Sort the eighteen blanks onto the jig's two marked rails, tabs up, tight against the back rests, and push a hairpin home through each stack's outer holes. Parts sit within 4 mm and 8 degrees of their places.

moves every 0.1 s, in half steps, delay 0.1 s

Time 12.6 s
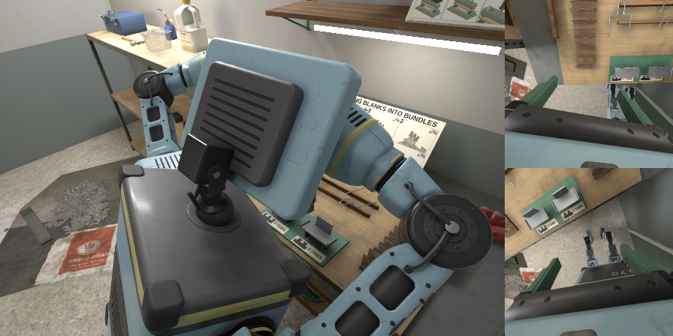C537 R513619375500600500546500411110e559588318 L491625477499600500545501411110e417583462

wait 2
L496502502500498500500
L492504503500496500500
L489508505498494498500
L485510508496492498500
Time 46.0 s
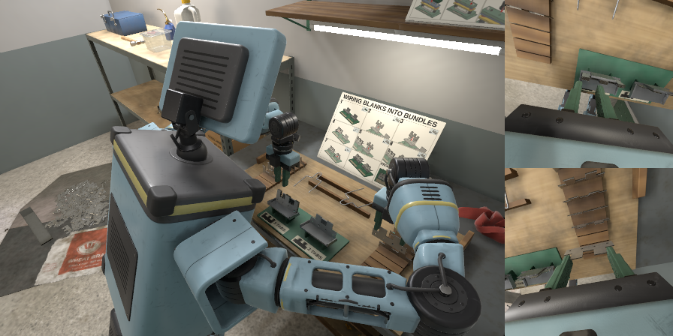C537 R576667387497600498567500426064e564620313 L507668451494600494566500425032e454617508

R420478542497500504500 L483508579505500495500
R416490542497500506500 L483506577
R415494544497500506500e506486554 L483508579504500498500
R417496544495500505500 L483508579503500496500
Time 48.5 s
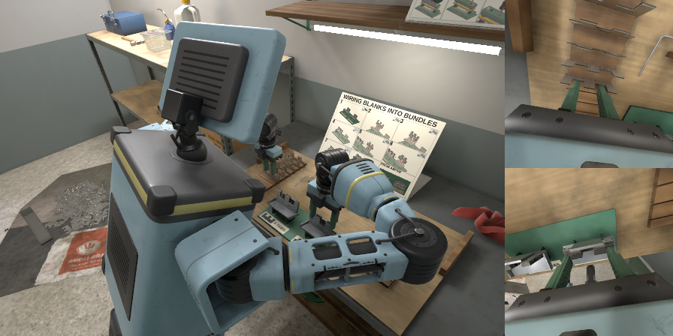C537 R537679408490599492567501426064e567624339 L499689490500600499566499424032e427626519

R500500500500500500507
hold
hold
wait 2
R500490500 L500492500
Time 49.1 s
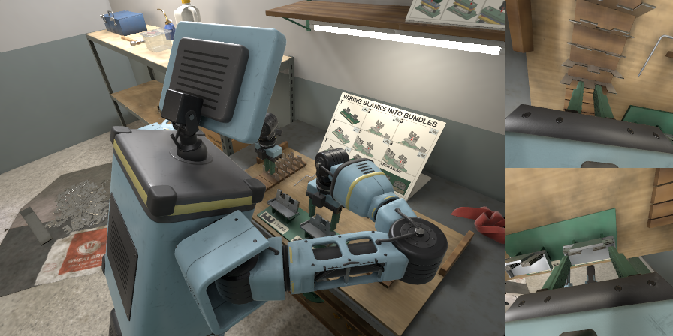C537 R537679408490599492567501426071e567624339 L499689490500600499566499424019e427626519

R500472500 L500474500
R510456497 L502448498
R527450489500500498500 L501422494
R548462480502500496500 L503412477498500502500e512460497
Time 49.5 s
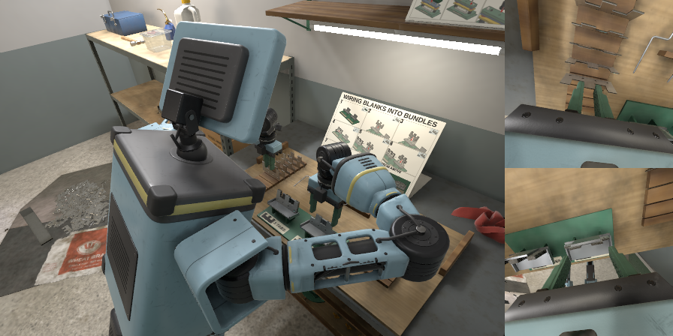C537 R539671407491599492567500426071e566621337 L499679489500600499566499425019e427622519

R563486474503500496500 L507418457497500504500e529456490
R571504471503500496506 L512436436497500506500
R575506471503500496500 L517456419497500506500
R573508471503500496500 L517476409495500507500
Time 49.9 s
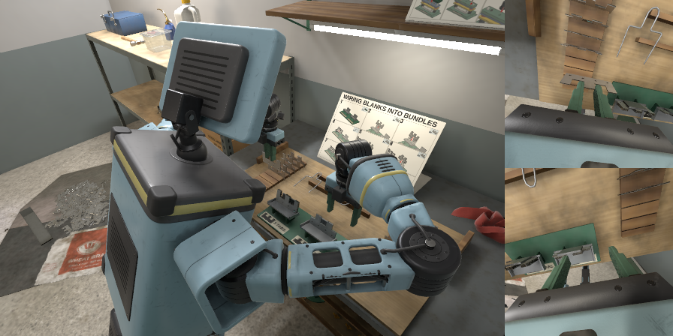C537 R554670401494600495567500426077e566621327 L501665477497600497566500425019e436615516

R573508471503500496500e495498462 L519486405495500505500
R573508471503500496500 L519490405495500505500
R573506473503500496500 L517492405497500504500
R573508471503500496500 L519494403497500504500e568488462
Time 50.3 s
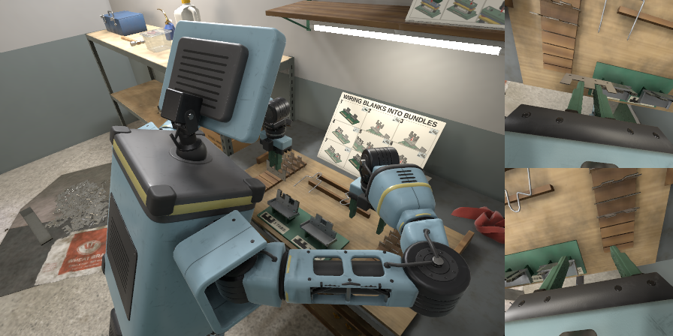C537 R570672395497600497567500426077e565621320 L505662457493600495566501425019e450613510

R573508471503500496500 L519492403495500505500e565486458
R569516474503500496500 L518508415e560496459
R562532477 L518534429
R544546483 L513556456
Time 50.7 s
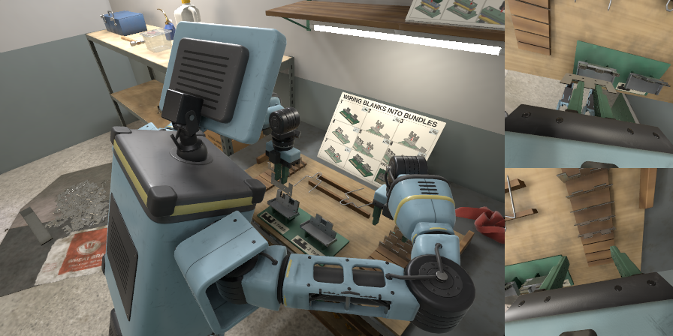C537 R584676390499600500567501426077e565624315 L508665438490599493566501425019e464612501

R523550491 L510556483
R506540499 L504542500
R500522500 L502522502
R500506500 L500508502
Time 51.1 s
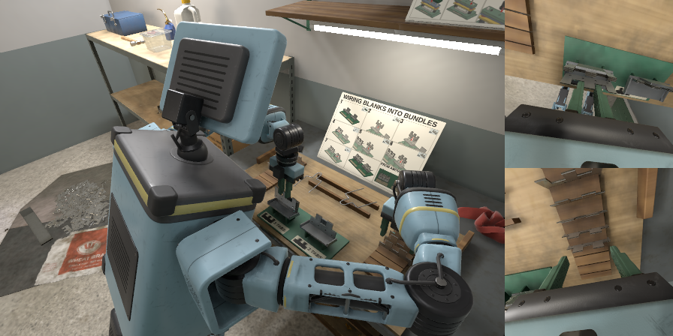C537 R587684389499600500567500426077e565627315 L510674436491599492566500425019e466617500

R500502500
hold
hold
hold
R500516500 L500512500
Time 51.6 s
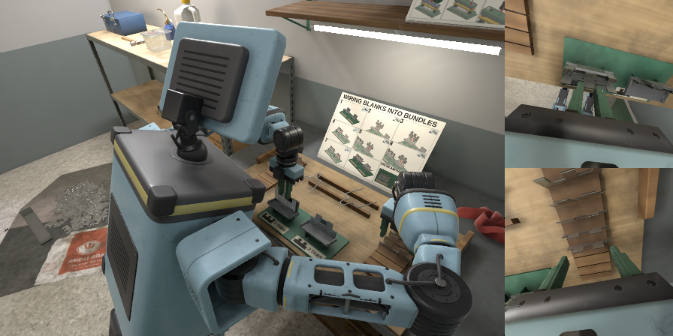C537 R587684389499600500567500426077e565627315 L510674436491599492566500425019e466617500

R500532500 L500522500
R500532500 L500522500
R500518500 L500512500
hold
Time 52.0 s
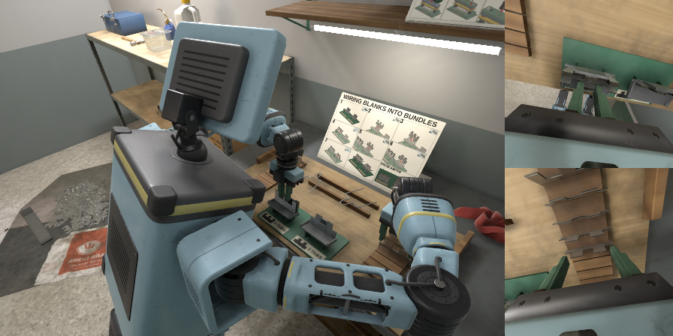C537 R587689389499600500567500426077e565629315 L510678436491599492566500425019e466620500

hold
R500500500500500500460 L500500500500500500514
R500500500500500500460 L500500500500500500507
R500500500500500500460
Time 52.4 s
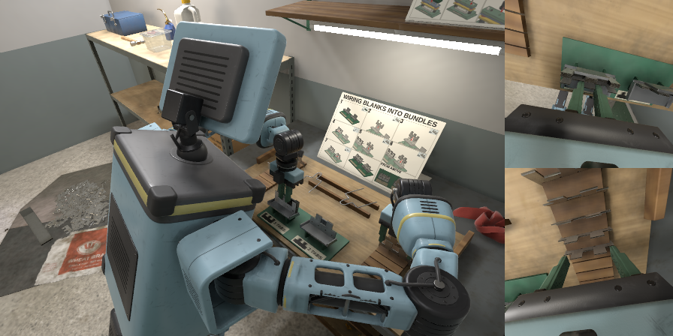C537 R587690389499600500567500426064e565630315 L510678436491599492566500425027e466620500

R500500500500500500490
R500498500500500500490 L500496500
R500482500500500500490 L500480500
R500462500 L500462504
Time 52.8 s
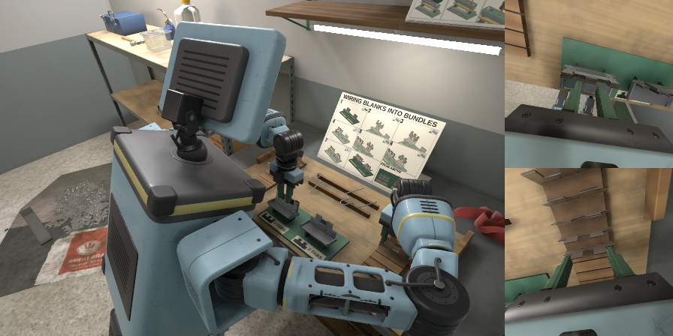C537 R587689389499600500567500426064e565629315 L510677436491599492566500425026e466619500

R496436500e500468498 L499452522
R488416503500500502500 L495456545502500498500
R469412512498500502500 L492474567503500496500
R448426518497500504500 L491498580504500498506e448494536
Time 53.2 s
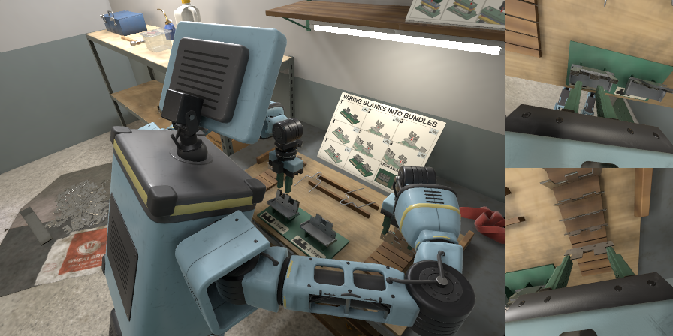C537 R586675389498600500567501426064e565622315 L509668443492599493566500425026e460615504

R430448524495500505500 L492508586504500498500
R419468530495500505500 L492506586503500496500
R413482531495500507500 L492508584503500496500
R409488531497500506500 L492508586503500496500
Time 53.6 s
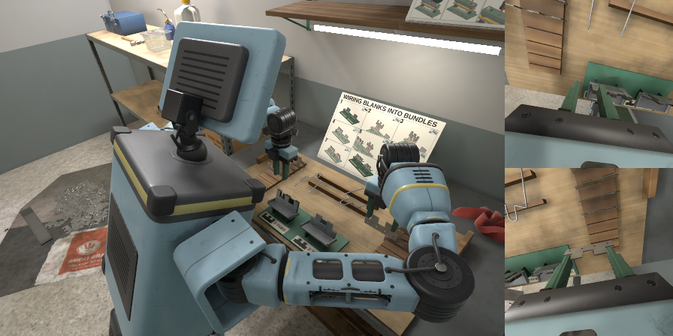C537 R570665395496600496567500426064e566619321 L508669461495600495566500425032e448616511

R409490533497500504500e503484542 L492508586505500495500
R409492533495500505500 L490508586505500495500
R409492533495500507500 L490508586503500496500
R413498531497500506500 L492512584504500498500
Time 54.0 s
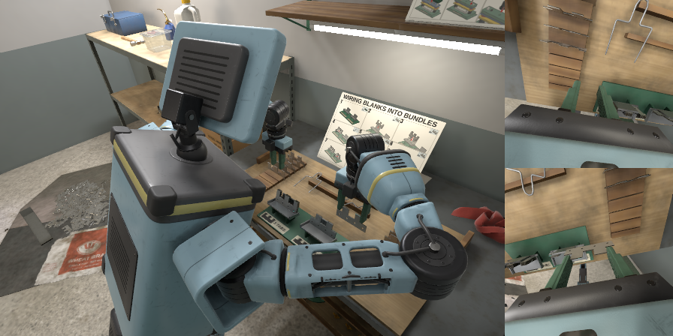C537 R553663400493600493567500426064e566617328 L506671477498600498566500425032e440617515

R427520529 L493524575504500498500e463510512
R445548525e501516538 L493540563e473514509
R472558517 L497548539e483520506
R495548509 L500546516e492518503
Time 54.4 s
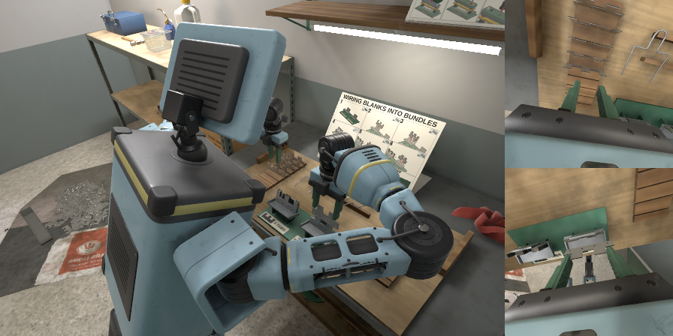C537 R536669407490599491567500426064e566619338 L504677494500600499566500425032e431621518

R502534502 L500534502
R504516500 L502514500
L500504498
hold
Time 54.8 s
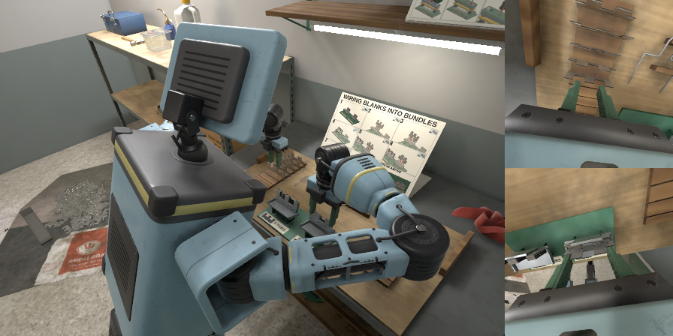C537 R536675407490599492567501426064e567622338 L504683495500600499566500425032e431623518

hold
hold
R500512500 L500516500
R498524500 L498532498
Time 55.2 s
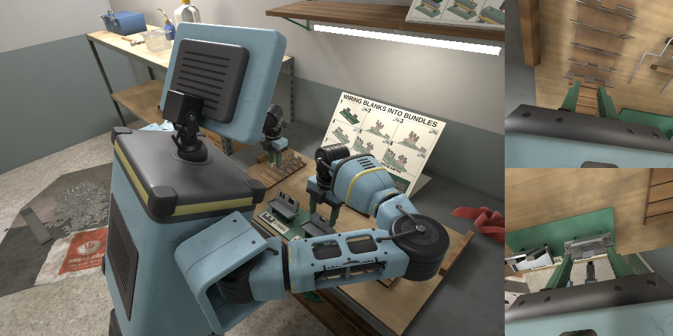C537 R536676407490599492567501426064e567622338 L504684495500600499566500425032e431624518

R498524500 L498530498
R500512500 L500518500
hold
R500502498
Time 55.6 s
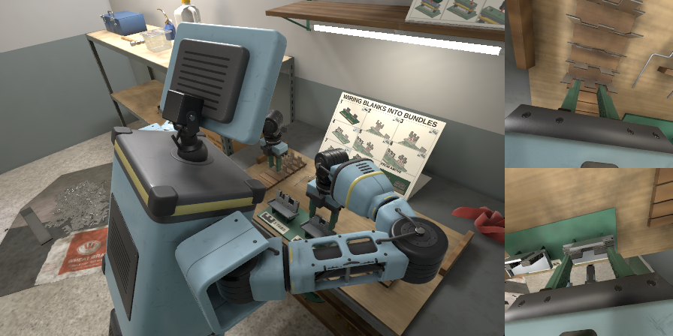C537 R536679407490599492567501426064e567624338 L504689495500600499566500425032e431626518

hold
R500500500498500498514 L500500500500500500468
R500500500498500500507
hold
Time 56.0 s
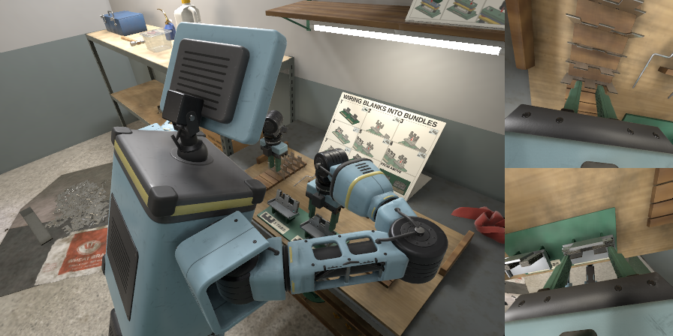C537 R536679407491599491567500426071e567624339 L504689495500600499566500425019e431626518

hold
R500490500 L500490500
R500472500 L500474500
R510456497502500498500 L502448496
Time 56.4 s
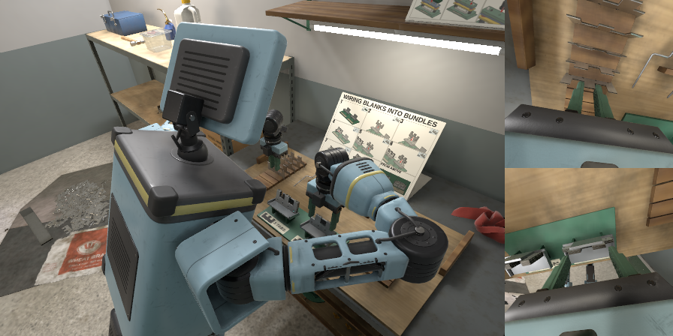C537 R536677407490599491567500426071e567623339 L504687495500600500566500425019e431625518

R531450492 L501424488
R555462485502500498500 L502414469498500502500e511458495
R572484481504500498500 L505422445497500504500e527456489
R580502480503500496506 L507440425497500506500
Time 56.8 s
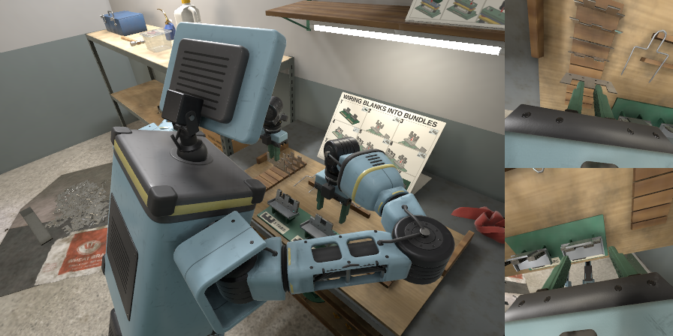C537 R547669405492599493567500426071e567619333 L504670488499600498566500425019e434617517

R582510478503500496500 L507462410497500504500
R582510478503500496500 L506480403495500505500
R584506480505500495500 L506486399495500505500
R582506480503500496500 L508486398495500505500e561486471
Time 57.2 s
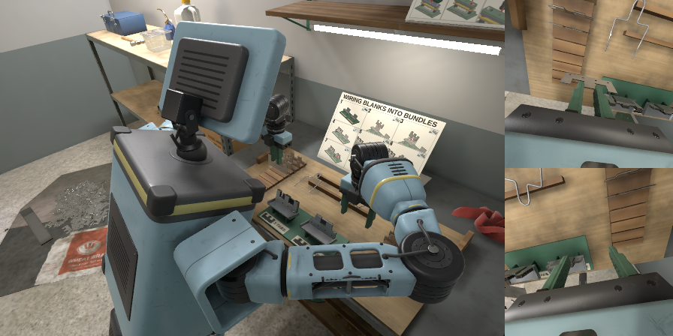C537 R564671401495600496567501426071e566621325 L506664468495600496566500425019e444614513

R582508480503500496500 L508486398495500505500e560480467
R582508478503500494500 L508488398497500504500
R582506480503500494500 L508488398497500504500
R576516481503500496500e499502490 L509506408497500504500
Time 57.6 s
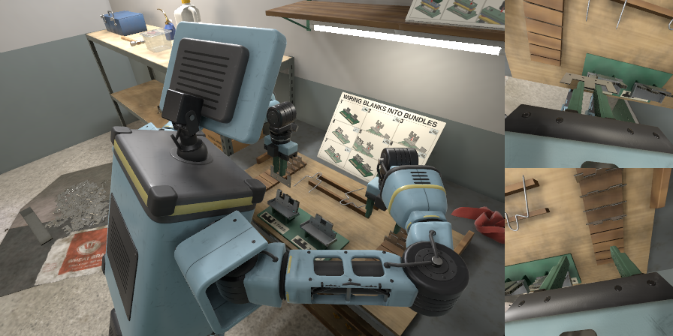C537 R582672396498600499567500426077e566622322 L507662447491599493566501425019e458610505

R568532482e500506496 L511534426
R551546486 L508554453
R526550495 L506554483
R508542499 L504542500
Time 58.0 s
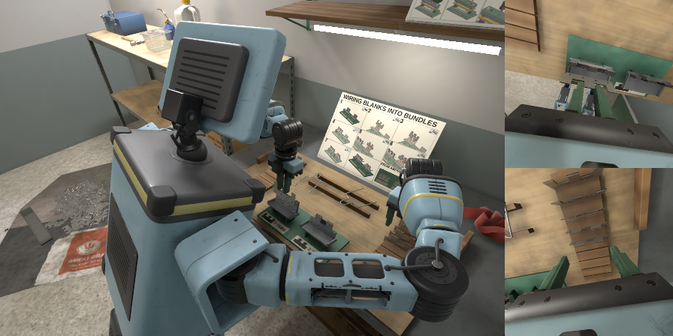C537 R593681393498600500567501426077e566625321 L509671436490599493566501425019e466615499

R502522502 L500522504
R498508500 L500508500
R498502500 L500502500
hold
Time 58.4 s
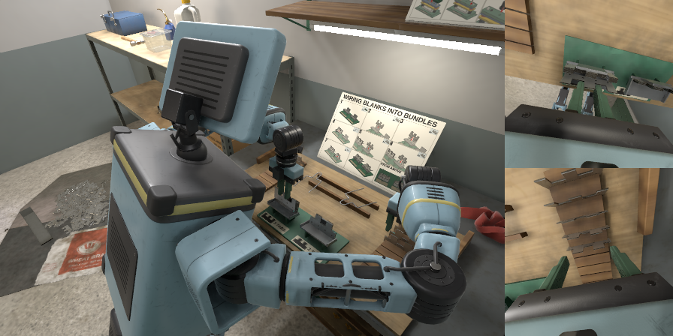C537 R593684394499600500567501426077e566626321 L509674436490599492566501425019e466616500

hold
hold
R500516500 L500512500
R500530498500502500500 L500522498498500500500
R500530498 L500520498
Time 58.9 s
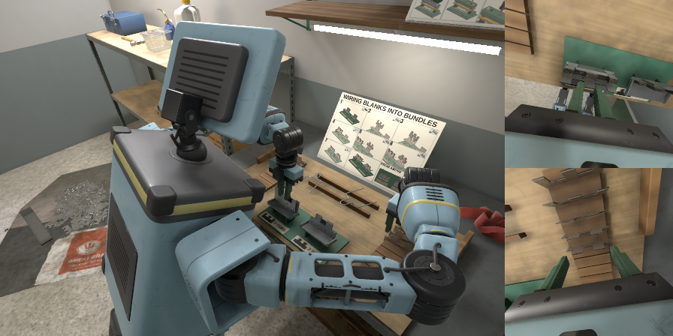C537 R593687394499600500567501426077e566628321 L509676436490599492566500425019e466618500

R502518500 L500512500
R500508500
hold
R500500500
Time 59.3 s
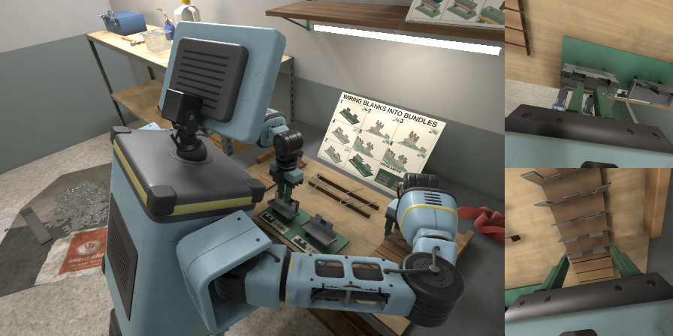C537 R593690393499600500567501425077e566629321 L509678436490599491566500425019e466619500

R500500500500500500460 L500500500500500500515
R500500500500500500460 L500500500500500500507
R500500500500500500460
hold
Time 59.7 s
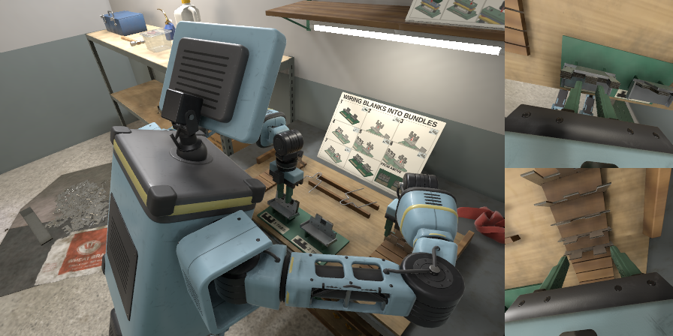C537 R593690393499600500567500425077e566629321 L509678436490599491566500425026e466619500

hold
hold
R500500500500500500460
R500500500500500500490
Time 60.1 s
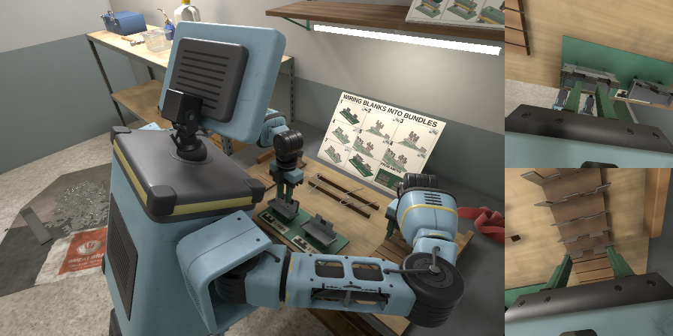C537 R593690394499600500567501425064e566629321 L509678436490599491566500425026e466619500

R500498500500500500490 L500496500
R500482500500500500490 L500480500
R498462500 L500462504
R492434501 L499452526502500498500
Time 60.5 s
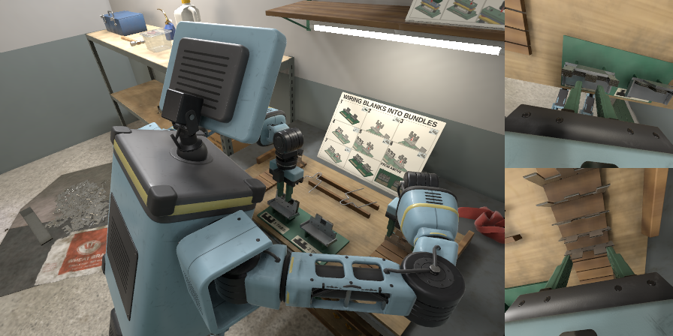C537 R593686394499600500567501425064e566627321 L510674436490599492566500425026e466617500

R480418502 L500456550502500498540e468472522
R459416511498500502500 L499474575504500498540e455482532
R437432516495498505500 L500496587503500496540e452500534
R420452520495498507500 L501508593503500496537e448504534
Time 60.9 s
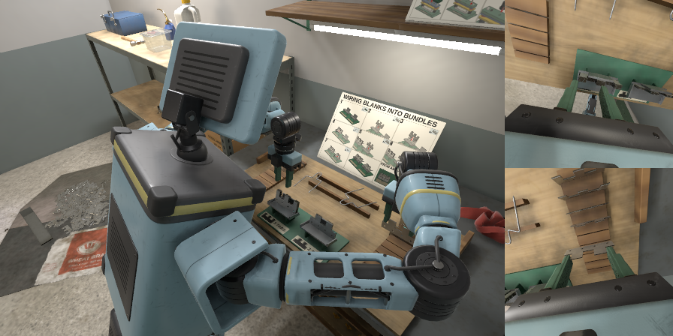C537 R585669395498600499567500426064e566621321 L510668450493600494566500425054e457614506

R408472521495500507500 L501510593503500496500
R404482522495500505500e500482518 L501508591505500495500
R402488522495500505500 L499508591505500495500
R402488522497500506500 L499508593503500496500
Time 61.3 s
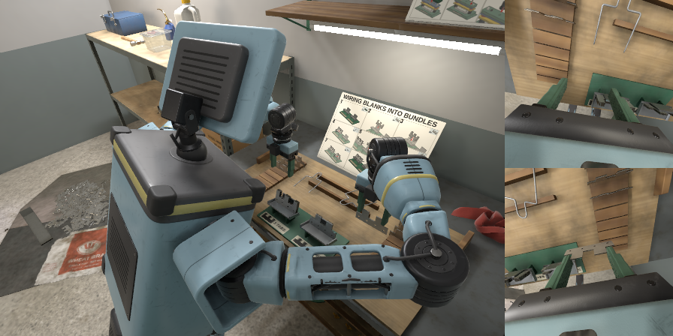C537 R565665400495600495567499426064e566617325 L510670470496600496566500425077e446615512

R400490524497500506500 L499510595503500496500
R402488524497500506500 L501508593505500495500
R406492521497500506500 L501510591505500495500
R420518520497500504500e501500540 L500526583
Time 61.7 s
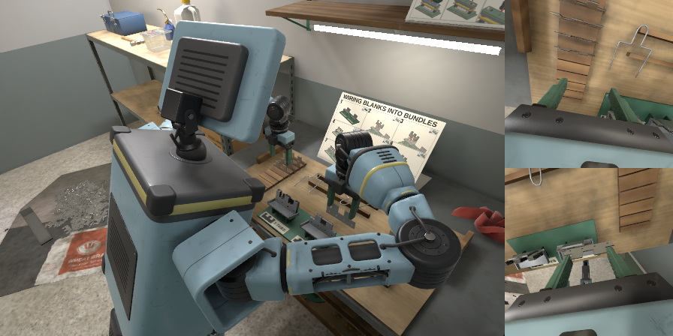C537 R544662404491599492567500426064e566616333 L510672490500600499566500424077e437618516

R440546519e500512536 L500540568e483518508
R469556514 L499550542e494514503
R493550507 L502544518e500512500
R502534502 L500534502e500516500
